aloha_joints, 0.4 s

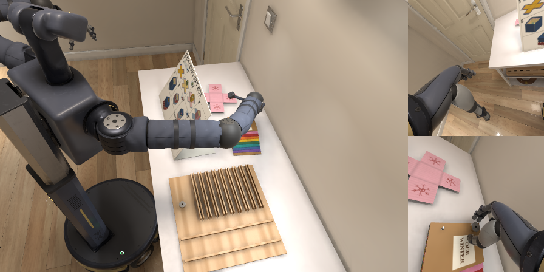R joints 88 47 -109 65 100 -34 -4, 689 -337 57, 0 0 -100, 94 33 0, 40, tips 15 19 124, 24 74 125, 6 75 126, -10 40 66, -21 39 59. L joints 61 124 -41 142 101 -58 30, 317 374 282, 0 0 -100, -100 0 0, 96, tips 15 12 123, 21 -106 124, 4 -106 125, -13 -107 122, -28 -104 102. Torso joints 663. Base. Camera -168 -729 1002, 50 38 -78, 66 -75 6
[1.058, 2.170, -0.721, 2.484, 1.758, -1.012, 0.527, 1.00, 0.015, 0.012, 0.123, 0.021, -0.106, 0.124, 0.004, -0.106, 0.125, -0.013, -0.107, 0.122, -0.028, -0.104, 0.102, 1.541, 0.820, -1.904, 1.140, 1.742, -0.597, -0.064, 0.42, 0.015, 0.019, 0.124, 0.024, 0.074, 0.125, 0.006, 0.075, 0.126, -0.010, 0.040, 0.066, -0.021, 0.039, 0.059, 0.663, 0.000, 0.000, 0.000]

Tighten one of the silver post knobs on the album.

[1.058, 2.169, -0.721, 2.484, 1.758, -1.012, 0.527, 1.00, 0.015, 0.012, 0.123, 0.021, -0.106, 0.124, 0.004, -0.106, 0.125, -0.013, -0.107, 0.122, -0.028, -0.104, 0.102, 1.419, 0.784, -1.677, 0.954, 2.011, -0.789, -0.694, 0.42, 0.015, 0.019, 0.125, 0.024, 0.074, 0.125, 0.006, 0.075, 0.126, -0.010, 0.040, 0.066, -0.021, 0.039, 0.060, 0.663, 0.000, 0.000, 0.000]
